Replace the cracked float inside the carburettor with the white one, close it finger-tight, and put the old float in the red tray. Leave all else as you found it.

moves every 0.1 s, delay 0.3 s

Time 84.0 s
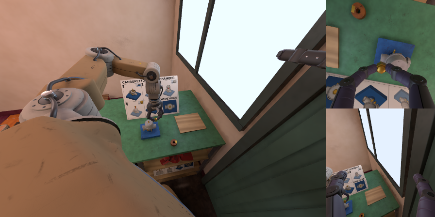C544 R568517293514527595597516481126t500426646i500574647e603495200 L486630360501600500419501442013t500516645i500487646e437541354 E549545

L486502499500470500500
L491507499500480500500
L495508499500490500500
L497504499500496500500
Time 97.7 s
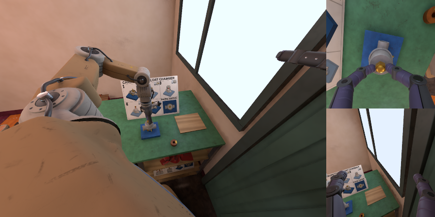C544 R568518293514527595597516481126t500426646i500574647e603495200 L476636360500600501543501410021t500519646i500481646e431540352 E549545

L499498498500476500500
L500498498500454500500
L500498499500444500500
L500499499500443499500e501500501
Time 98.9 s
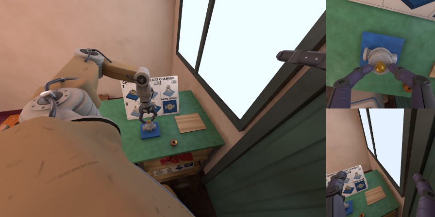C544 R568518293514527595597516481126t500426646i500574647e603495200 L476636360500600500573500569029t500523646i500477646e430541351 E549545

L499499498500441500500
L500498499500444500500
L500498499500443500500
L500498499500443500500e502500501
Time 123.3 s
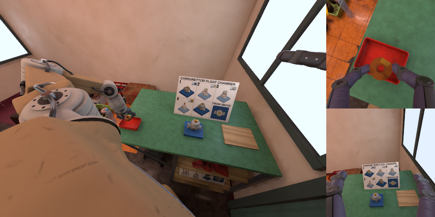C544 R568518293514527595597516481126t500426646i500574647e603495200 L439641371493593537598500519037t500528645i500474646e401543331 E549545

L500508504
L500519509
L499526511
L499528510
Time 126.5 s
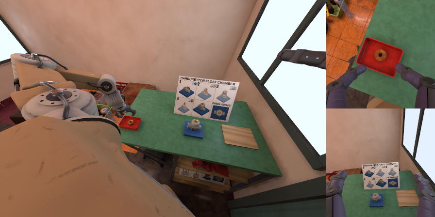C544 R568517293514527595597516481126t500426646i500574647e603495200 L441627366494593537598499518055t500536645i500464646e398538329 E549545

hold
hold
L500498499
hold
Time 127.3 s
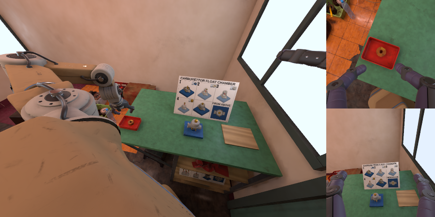C544 R568517293514527595597516481126t500426646i500574647e603495200 L441621364493593537598500519055t500536645i500464646e398537328 E549545

hold
hold
hold
hold
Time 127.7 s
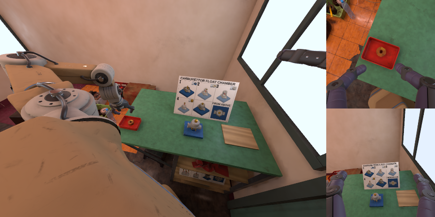C544 R568517293514527595597516481126t500426646i500574647e603495200 L441621364493593537598500519055t500536645i500464646e398537328 E549545

hold
hold
hold
hold
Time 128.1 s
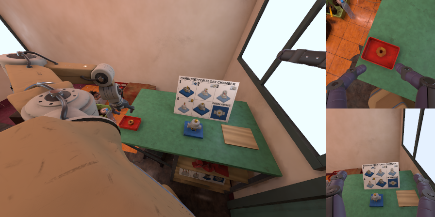C544 R568517293514527595597516481126t500426646i500574647e603495200 L441621364493593537598500519055t500536645i500464646e398537328 E549545

done
